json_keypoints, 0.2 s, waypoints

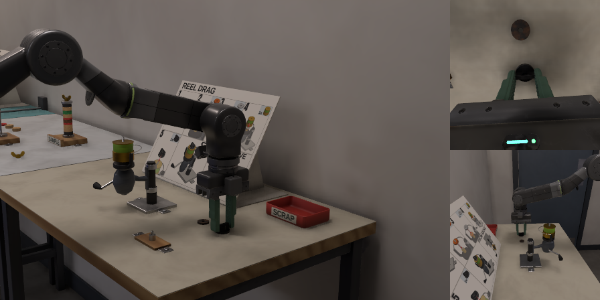R 794 33 19, 0 0 -100, 95 32 0, 31. Camera 364 -1087 469, 35 91 -23, 93 -36 1
{"arm": {"points": [794.4, 33.0, 138.8, 770.0, 24.6, 18.9, 818.5, 40.8, 18.7]}}

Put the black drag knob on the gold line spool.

{"arm": {"points": [794.2, 33.3, 145.9, 784.0, 29.5, 25.9, 803.7, 36.3, 25.8]}}
